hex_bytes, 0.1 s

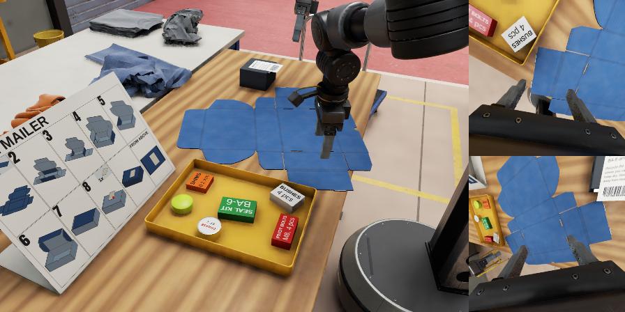R 197 391 1151, -18 92 -35, 17 38 91, 80. L 215 506 732, 0 100 6, 3 -6 100, 80. Base. Camera 635, 0 60 80, 100 0 0

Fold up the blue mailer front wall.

7EE8CE75375E7B17A345D80080080080080080045D800800800
